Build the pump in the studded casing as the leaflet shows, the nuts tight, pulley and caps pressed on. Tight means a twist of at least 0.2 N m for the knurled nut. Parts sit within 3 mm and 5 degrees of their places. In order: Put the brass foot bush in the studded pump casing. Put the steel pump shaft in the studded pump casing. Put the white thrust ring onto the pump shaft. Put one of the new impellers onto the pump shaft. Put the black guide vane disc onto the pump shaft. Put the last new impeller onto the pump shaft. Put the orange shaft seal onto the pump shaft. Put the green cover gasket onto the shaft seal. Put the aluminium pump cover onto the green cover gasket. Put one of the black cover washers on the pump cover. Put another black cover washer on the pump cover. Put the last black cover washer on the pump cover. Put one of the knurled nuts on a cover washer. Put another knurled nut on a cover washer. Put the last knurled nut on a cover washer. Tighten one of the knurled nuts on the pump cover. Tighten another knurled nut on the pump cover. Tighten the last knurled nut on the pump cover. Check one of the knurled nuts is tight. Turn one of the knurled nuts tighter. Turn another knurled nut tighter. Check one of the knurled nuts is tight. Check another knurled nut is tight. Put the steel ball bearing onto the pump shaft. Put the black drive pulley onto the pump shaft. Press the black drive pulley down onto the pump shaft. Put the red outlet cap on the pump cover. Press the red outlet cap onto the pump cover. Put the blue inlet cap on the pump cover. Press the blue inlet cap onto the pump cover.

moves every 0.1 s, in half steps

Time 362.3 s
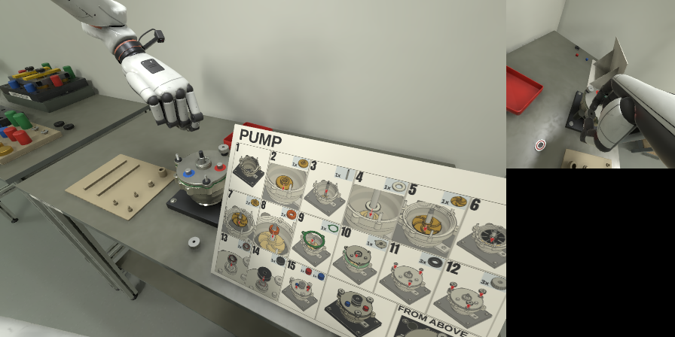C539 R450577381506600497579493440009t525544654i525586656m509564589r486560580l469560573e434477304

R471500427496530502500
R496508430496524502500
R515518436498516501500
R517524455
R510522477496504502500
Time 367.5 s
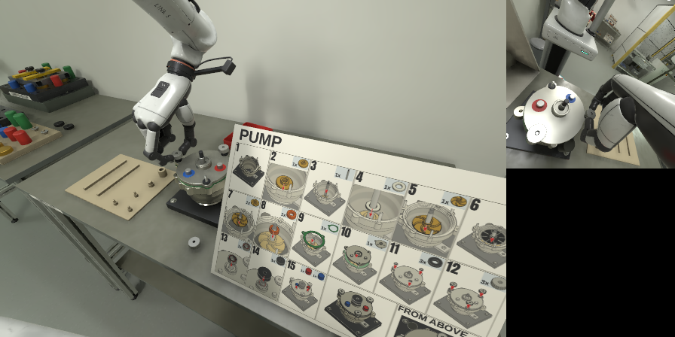C539 R448586366496600494441493419009t525545654i526585656m509564589r486561580l469560573e454479306

R501498497t501503499i500496499
Rt499500500i500501500
R501498497t499499500
R501498497t499499499i500502499
Rt500498499i500502499
Rt499494501i499507500m500499503r500499502l500499502
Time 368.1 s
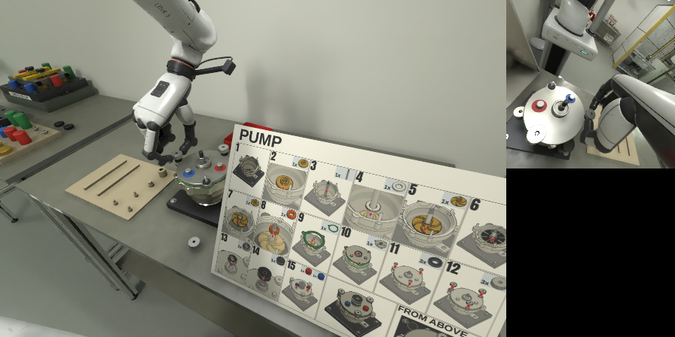C539 R448586366496600494441493419013t525542654i526588656m509564589r486561580l469560573e454479306

R501498497t499494501i499507500m500499508r500498506l500500504
Rt500496501m500499508r500498505l500498505
Rt500501500i499502500m500500509r500498509l501497508
Rt500502500m500500508l502496505
R501492497m500499507r500499506l501499503
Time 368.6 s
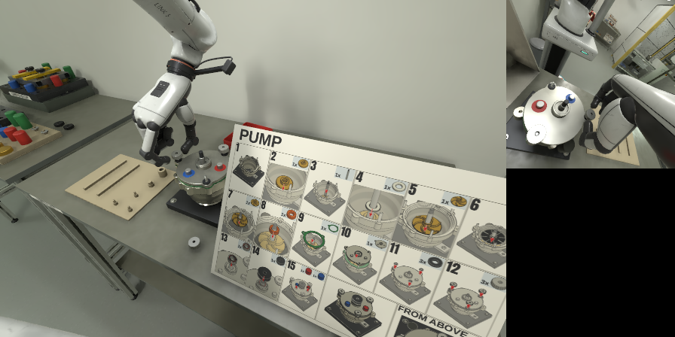C539 R448586366496600494441493419020t524538655i524595656m509563601r486557590l469556581e454479306

R501482497t500499500r500500503l501500502
R498472496t500499500m500499502r500500503l500500503
R495470496l500500502
R496480497l500499502
hold
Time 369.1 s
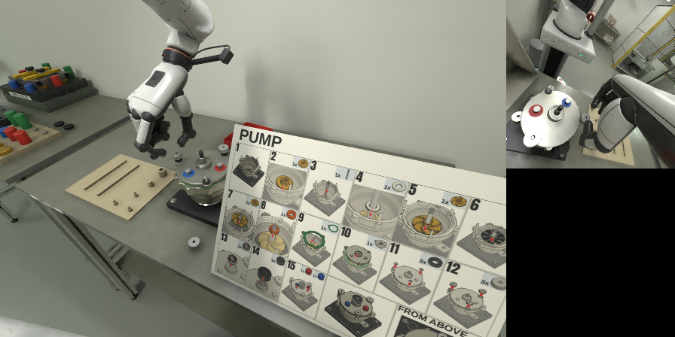C539 R448580366496600495441493419020t524538655i524595656m509561605r486557594l469556584e453477304

R501498497
hold
R501498497
hold
R497496495500498500500
R491492487500494500500
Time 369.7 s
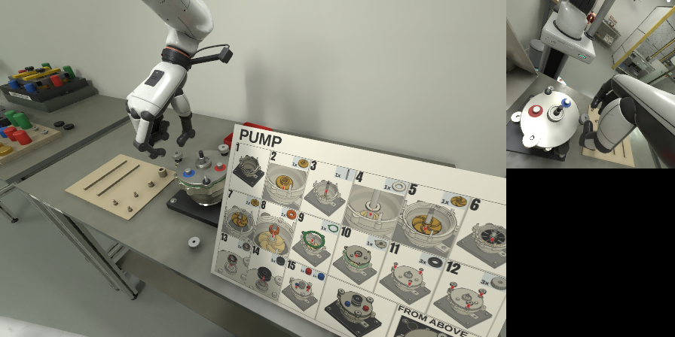C539 R447580365496600494442493419020t524537655i524595656m509561605r486557594l470555585e453477304

R482486478500486500500
R476480470500478500500
R476480463500472500500
R483488459500468500500
R492496459499468498500
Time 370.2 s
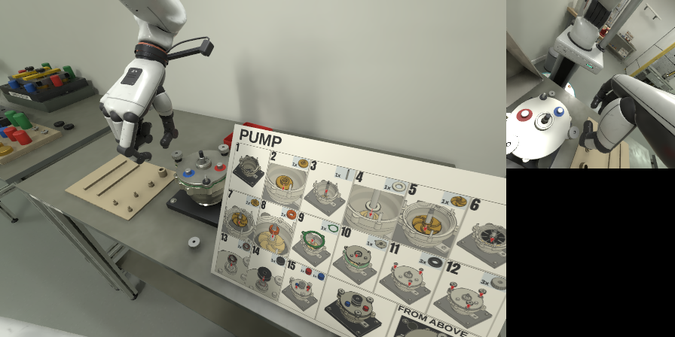C539 R442576356497600495463494407020t524537655i524595656m509561605r486557594l470555585e448471298

R498500461497466499500
R502502461497466499500
R505504461497466499500
R508504462497464499500
R510504463498464501500
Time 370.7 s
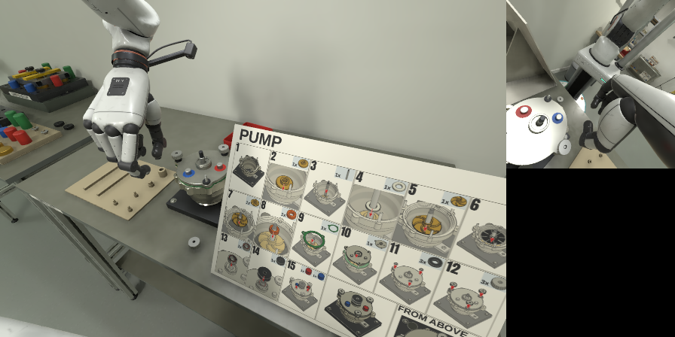C539 R443577346499600494496494400020t524537655i524595656m509561605r486557594l470555585e443466292

R513506464499466498500
R514506466499466498500
R516506465497466499500
R516506465497466499500
R517508464499466498500
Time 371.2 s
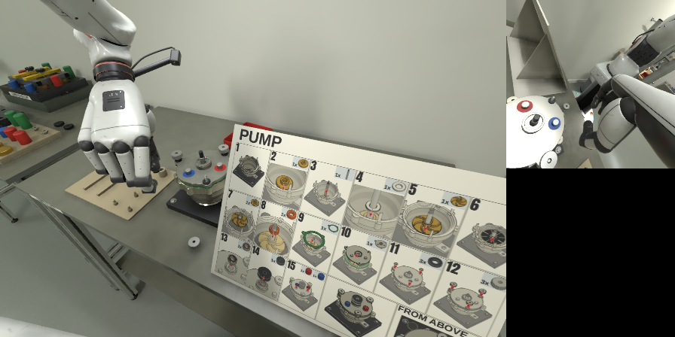C539 R447579337502600494528493404020t524537655i524595656m509561605r486557594l470555585e441462285

R518510466499466498500
R522518464500466500500
R529530465500466500500
R534544462499466498500
R539558462499466498500
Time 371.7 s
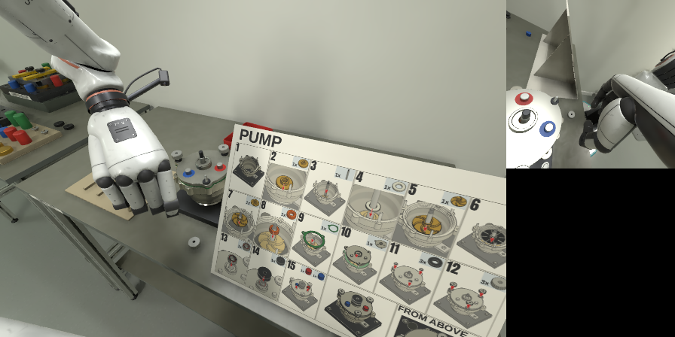C539 R454588327504600494558493419020t524537655i524595656m509561605r486557594l470555585e440458278

R538566469500468500500
R533568476500474500500
R526566485501480497500
R520564492
R513552495502498499500
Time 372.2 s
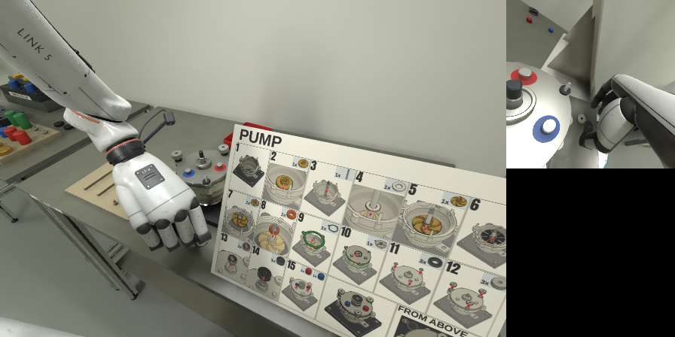C539 R462607322505600495572493431020t524537655i524595656m509561605r486557594l470555585e439461283

R507540496500498500500
R504524498
hold
hold
hold
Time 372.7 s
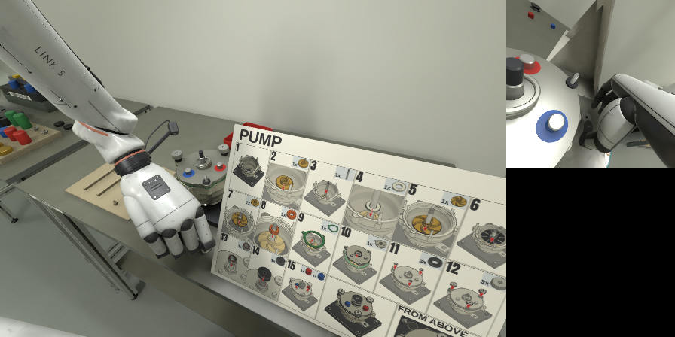C539 R462611322505600495573493432020t524537655i524595656m509561605r486557594l470555585e439464288

hold
R500506500
R500512500
R500514500
R501514497
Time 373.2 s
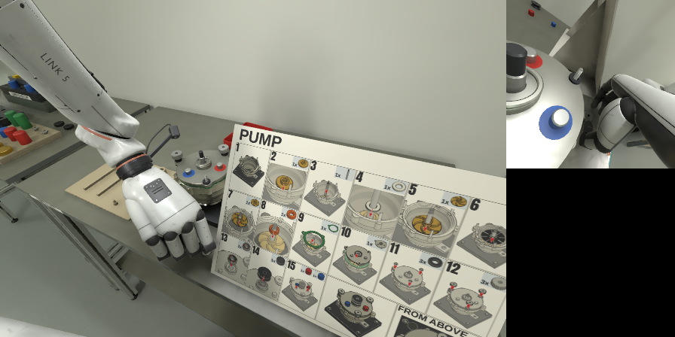C539 R462614322505600495573493432020t524537655i524595656m509561605r486557594l470555585e439465290

R501512497
R502510499
R502508499
R500504500
hold
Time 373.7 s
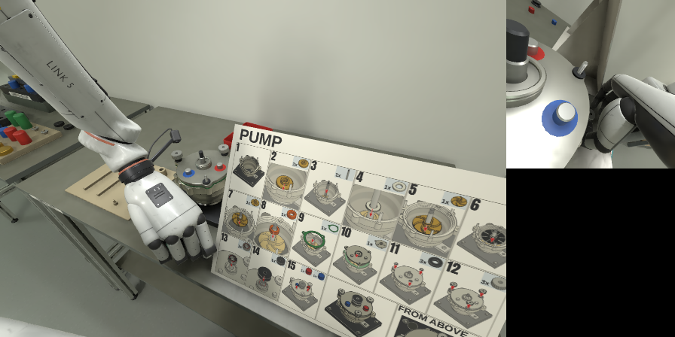C539 R462617323506600495573492432020t524537655i524595656m509561605r486557594l470555585e438466292

R502500499
Rt500503500i500498500
Rt500505500i500495500
hold
Rt500503500i500495500
Rt500502500i500495500
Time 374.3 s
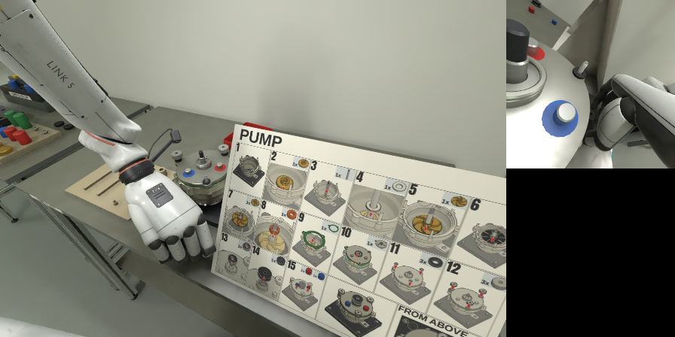C539 R462617323505600495573493432013t524542655i525590656m509561605r486557594l470555585e439466292

hold
Rt500498500i500499500
Rt501502498i501497498m500500499r500500499l501501498
Rt501507497i501493497m500500496r500500496l501501496
Rt501510496i502490495m500500495
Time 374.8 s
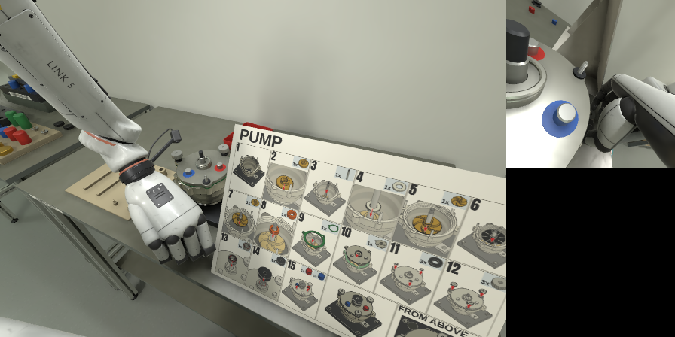C539 R462617323505600495573493432010t524543654i525587656m509561603r486557593l470556583e439466292

Rm500500495r500500496l501501496
Rt501511497i502490496m500500495r500500496l501501496
Rm500500496r500500496
Rm500500496r500501496l500501497
Rt502509497i501492497m500500496r500501496l500500497
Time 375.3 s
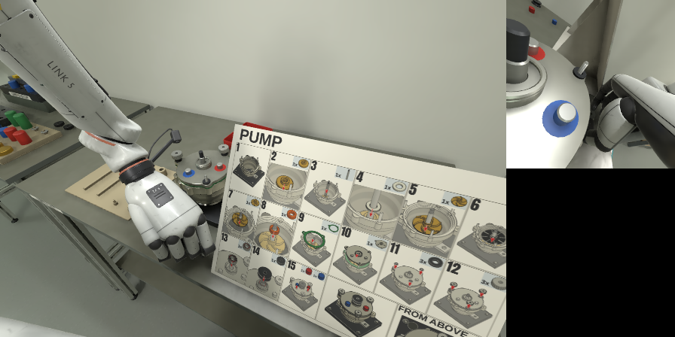C539 R462617323505600495573493432009t524544654i526586656m509562596r486557586l470557577e439466292

Rt501505498i500495499m500500496r500501496l500501497
Rt501504498i500496499m500500496r500501496l500501497
Rm500501497r499501497l500501497
Rr499501497l500501498
Rm500502498r499502498l500501499
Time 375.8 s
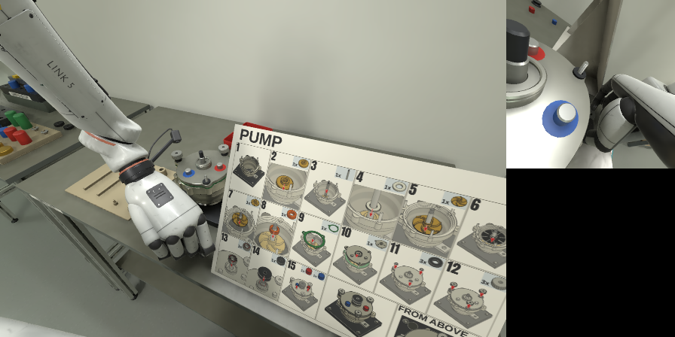C539 R462617323505600495573493432010t524544654i525586657m509562590r486559581l469559573e439466292

R499496498
R499492498
R502490499
R502488499
R502484499
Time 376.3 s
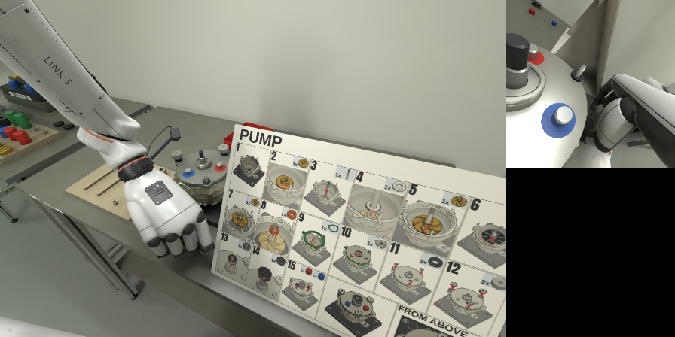C539 R462615323505600495573493432011t524544654i525586657m509564589r485560580l469559572e439465290

R501482497
R501480497
R501480497
R501486497
hold
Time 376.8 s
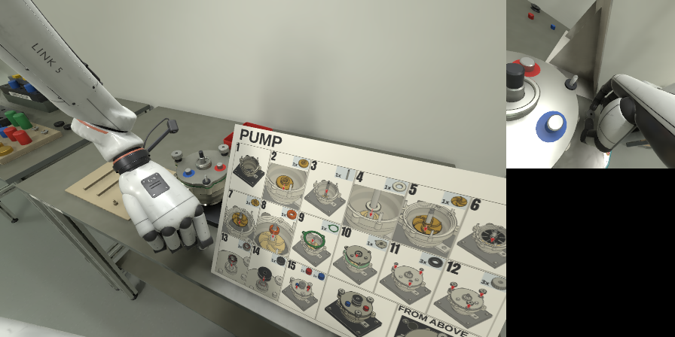C539 R462610323505600495573493432011t524544654i525586657m509564589r485560580l469559572e439463287

hold
hold
hold
R497490499
R496478500500498500500
R493464499500494500500
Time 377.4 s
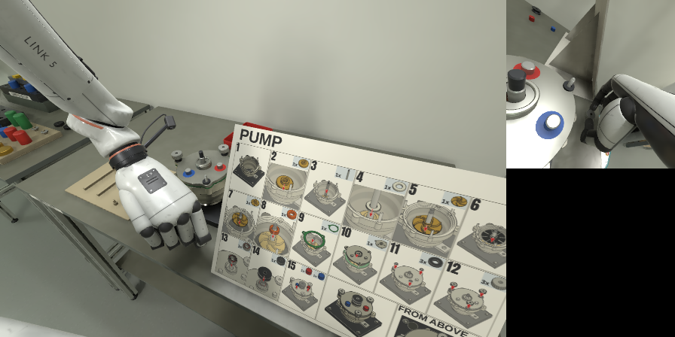C539 R461607323505600495574493433011t524544654i525586657m509564589r485560580l469559572e439462285

R490456498500492500500
R491448500500492500500i501495498r500501499
R493444504500490500500t501506498i501494497
R496442506500486500500t501507498i501492497
R503440510500482500500t502508497i502491496
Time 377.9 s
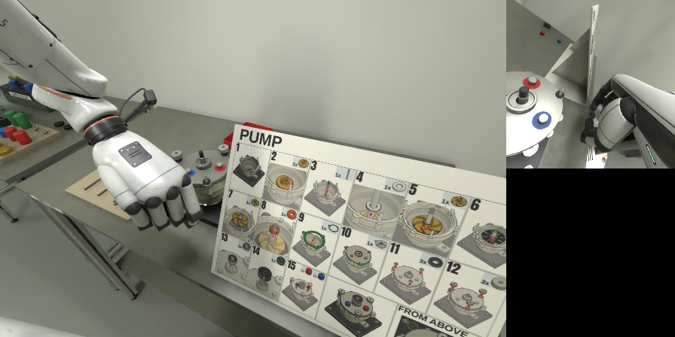C539 R459592324506600496581493442010t524544654i525586656m509564589r486561579l469560572e439456273

R506438517500480500500t502510497i502491496
R507442523500478500500t502511496i502490495
R507450530500476500500
R508460532499478498500t502512496i502489495
R513478534497478499500
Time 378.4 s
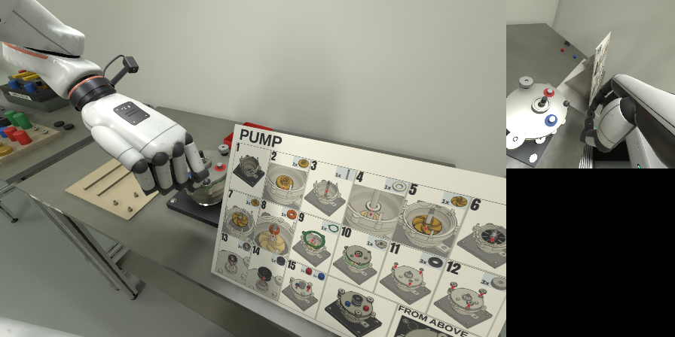C539 R461578332506600497591493460010t525544654i526585656m509564589r486561579l469560572e441453262

R518492536496478500500
R526498538494478501500
R533500537494478501500
R532502531496482502500
R527506522498488501500
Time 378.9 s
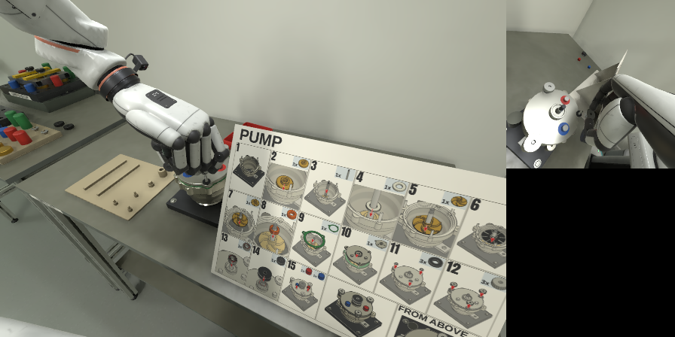C539 R469579341505600492598493479009t525544654i526586656m509564589r486561579l469560572e442454267

R521512514500494500500
R513516507
R505512502
hold
Rt502510496i501491496
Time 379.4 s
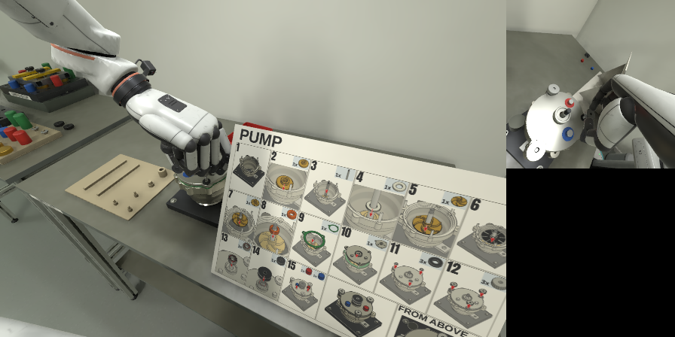C539 R471582343505600492598493480009t525544654i526586656m509564589r486561579l469560572e442455270

Rt501506498i500494498r500501499
Rt501505498i500495498
R501500497
R503504496
R504504498i501495498
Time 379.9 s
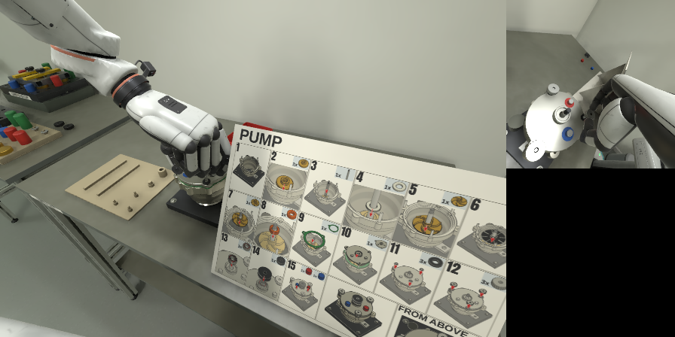C539 R471582342505600492598493480010t525543655i525586656m509564589r486561579l469559572e442455270

R502504499
R501504497
R501506497
R501506497
R501506497
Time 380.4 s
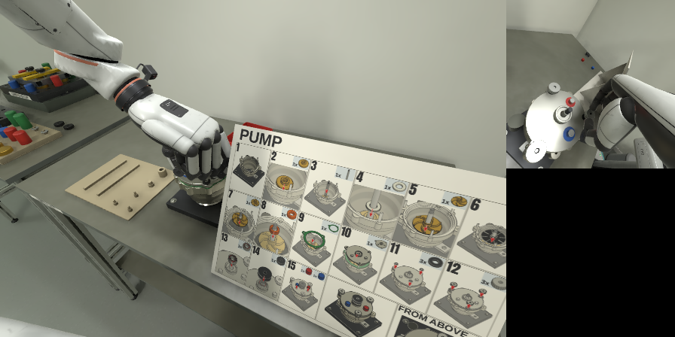C539 R472584342505600492598493480010t525543654i525586657m509564589r486561579l469559572e442455271

R502504499
R502504499
R500504500
R500504500
R500504500t501506498i501494497
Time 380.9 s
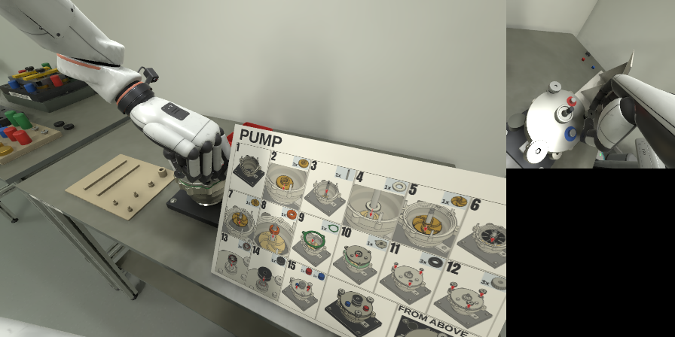C539 R472585343505600492598493480010t525544654i525586656m509564589r486561579l469559572e442456272

Rt501507498i501493497r499500500
Rt501508498i501492497
Rt501509497i501491496
Rt502510497i502490496
Rt502511496i502489495
R502502499500498500500
R502500499
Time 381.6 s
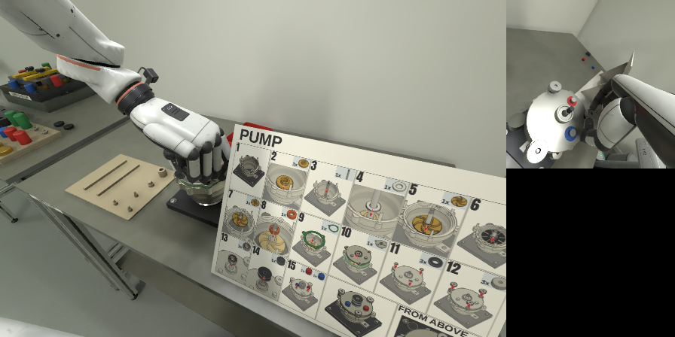C539 R472586343505600492598493481009t525544654i525586656m509564589r485561579l469559572e442456272

Rt501508497i501491497
R501498497t500503499i500497499
R499496498t500499500i500501500l500500501
R499492498t500499500l500500501
R499486498t500501500i500499500l501500500
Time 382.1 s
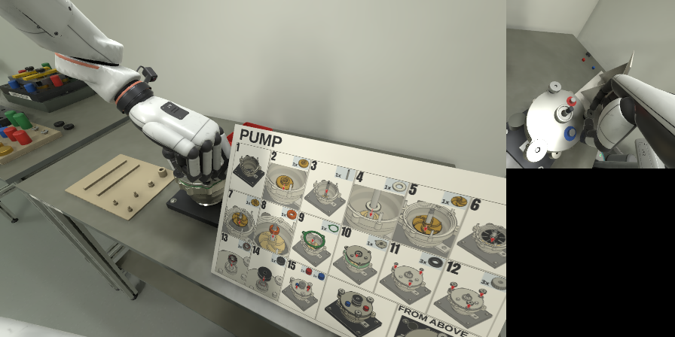C539 R472584343505600492598493481012t525543654i525588656m509564589r485561580l468559573e442455271

R499476498t500500499i500499499l501500500
R499472498t500497500i500503500
R499482498t500495500i499508500m500498507r500500504l500499502
Rm500497510r500499506l501496505
Rm500497511r501495507l502495506
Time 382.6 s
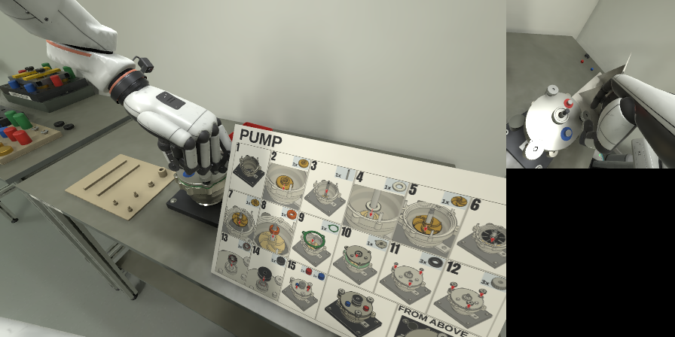C539 R471580343505600492598493481017t524539654i524594656m509561597r485560584l469557576e442454268

Rm499500509r501497508l501498507
R500496500t500499500i500501500m499501506r500500505
R496490500502496499500m500501504r500501505l500501504
R490484503504490500500t500498500i500502500r500500503
R484476504506484499500t499498501i499502500l501500502
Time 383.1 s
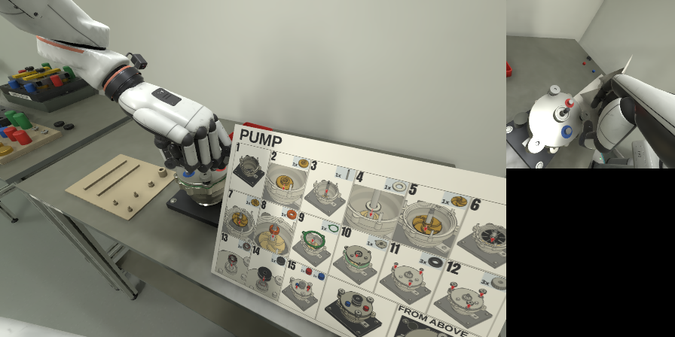C539 R470578344506600494599493486020t524537654i524596656m509561605r486558592l469556583e442454266

R479468506507480501500t499498501r500499502l501500502
R478472509507474501500t499496500i499503500
R478480514505468502500t500498500i500502500
R479488515503468501500t500496500i500504500
R479490515501468502500t500499500i500501500
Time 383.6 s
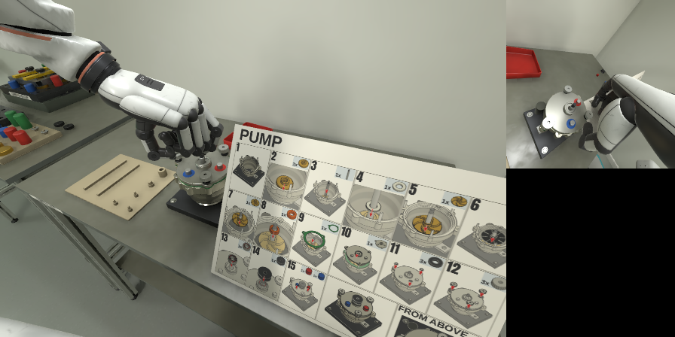C539 R463572348506600500599494513027t524533655i524600657m509561605r486557594l470556585e442451256

R479494515499468503500t499496503i499503503
R480494517501468502500t500499500i500501500
R480494517501468502500t496496506i498504505
R481494516499468503500t499497505i499503505
R482494518499468503500t496497507i498504507
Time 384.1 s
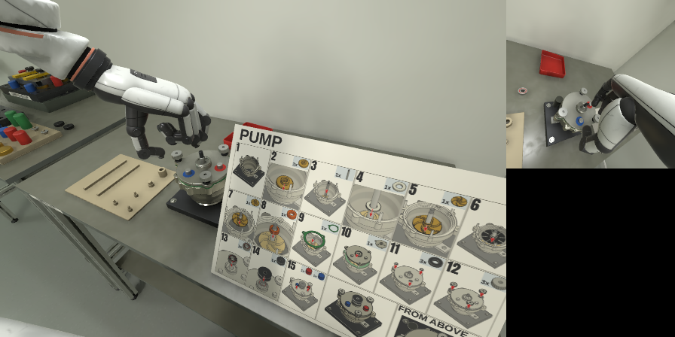C539 R458571353505600500590496543034t521528661i522605663m509561605r486557594l470556585e443451251

R483496520502468504500t499499503i500501503
R485496519502468504500t498498505i500503505
R487496518501468502500t500499501i500501502
R489494517501468502500t502497506i500503506
R489494517501468502500t502498504i500501503
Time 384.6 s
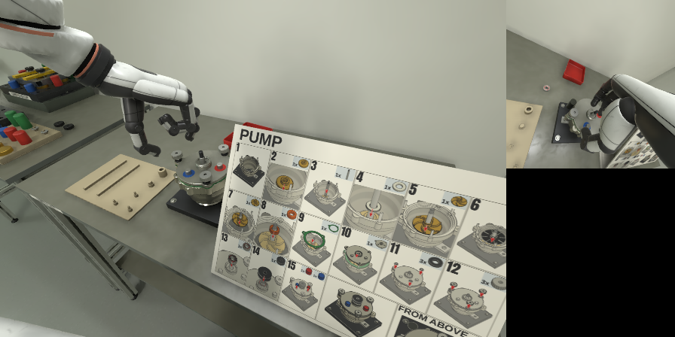C539 R453570359503600501572497569039t521525667i521609670m509561605r486557594l470556585e444450247

R489496519502468504500t501494508i500503507
R490498521502468504500t500497504i500501503
R491498518499472503500t501497506i500503506
R495498516501476502500t501500502i500501502
R497498513501482502500t497499503i500502504
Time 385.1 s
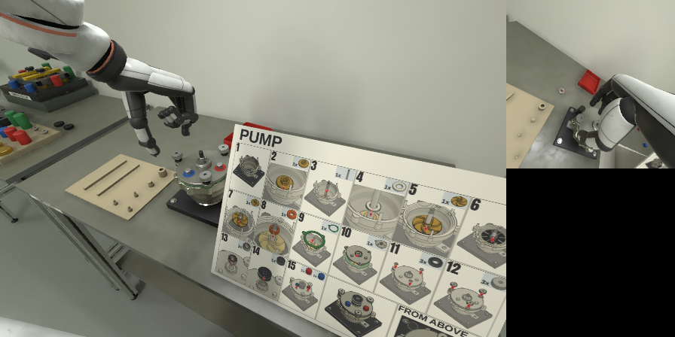C539 R451570364501600501551499586045t522521675i521612677m509561605r486557594l470556585e444450247

R497498508501488502500t500499501i500500501
hold
hold
hold
Rt500499501i500502501
R502498499500498500500t499492502i499511502
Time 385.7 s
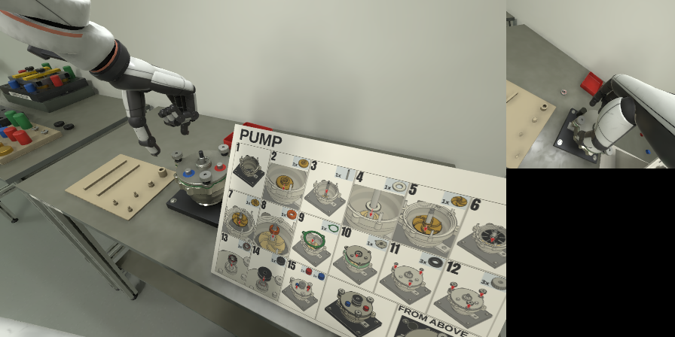C539 R450570365501600501548499588048t522519677i521614678m509561605r486557594l470556585e444450247

Rt500480501i500522501
Rt500475500i500530498
Rt501475498i501520498
Rt500483497i501513497
hold
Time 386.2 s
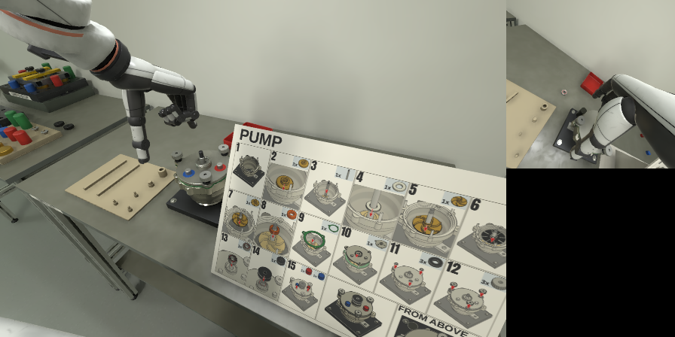C539 R450570365501600501547499588096t522487676i522646677m509561605r486557594l470556585e444450247

hold
Ri500502500
hold
hold
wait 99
Rt500502501i500497501
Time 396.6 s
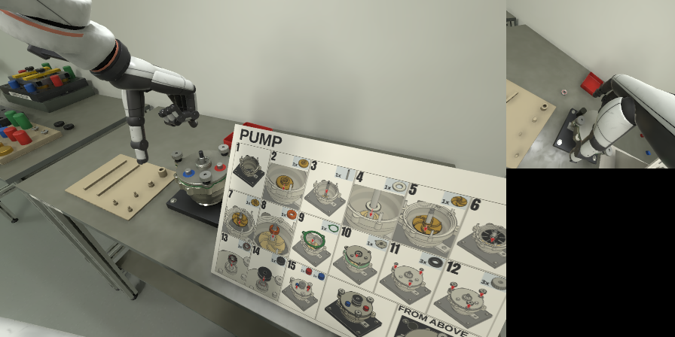C539 R450570365501600501547499588099t522485675i522649676m509561605r486557594l470556585e444450247

hold
hold
hold
Rt500502501i500494501
R502500499t500505501
R502502499t500508501i500493501
